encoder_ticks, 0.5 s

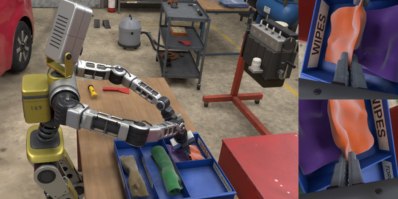R joints 83 34 -104 71 79 -44 -46, 627 -190 75, 45 17 -88, 89 -5 45, 4. L joints 80 -1 -107 44 98 -33 -56, 634 -78 77, 41 -46 -79, -87 5 -49, 4. Torso joints 433. Base. Camera -9 -1439 1130, 27 83 -49, 96 -27 7
2996,2438,861,2854,2951,1546,1525,4,2963,2040,831,2554,3161,1669,1412,4,433,0,0,2048

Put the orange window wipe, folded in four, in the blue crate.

2977,2446,861,2869,2972,1524,1521,3,2959,2033,809,2573,3146,1632,1472,2,433,0,0,2048
